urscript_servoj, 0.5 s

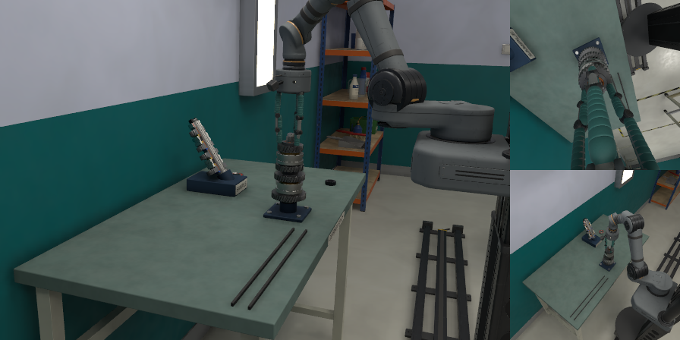R joints -17 47 23 107 -15 58 25, 510 -130 233, 1 0 -100, -94 -33 0, 49. Torso joints 804. Base. Camera 116 1285 516, 32 -91 -25, -94 -34 2
servoj([-0.2910, 0.8189, 0.4014, 1.8706, -0.2680, 1.0090, 0.4384])
rq_move(157)
set_torso([0.804])
set_base([0.000, 0.000, 0.0000])

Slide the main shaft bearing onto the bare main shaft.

servoj([-0.2911, 0.8191, 0.4038, 1.8720, -0.2668, 1.0045, 0.4396])
rq_move(129)
